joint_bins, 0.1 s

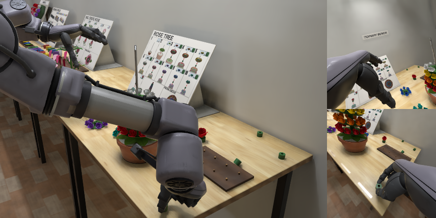R joints 13 25 50 67 -58 -51, 417 -389 21, -22 30 -93, 92 37 -9, 3, tips 14 33 124, 21 58 125, 5 44 63, -12 43 56, -28 39 51. L joints -15 -7 117 43 -41 -30, 462 115 257, 45 -49 -75, -82 11 -56, 96, tips 15 12 123, 26 -105 124, 5 -106 125, -16 -106 122, -40 -102 103. Torso joints 587. Base. Camera 123 -820 468, 51 77 -39, 83 -56 0

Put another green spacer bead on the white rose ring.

121 130 146 125 125 140 0 128 128 128 128 128 128 128 128 128 128 128 128 128 128 128 128 128 128 128 128 128 255 128 128 128 128 128 128 128 128 128 128 128 128 128 128 128 128 128 128 128
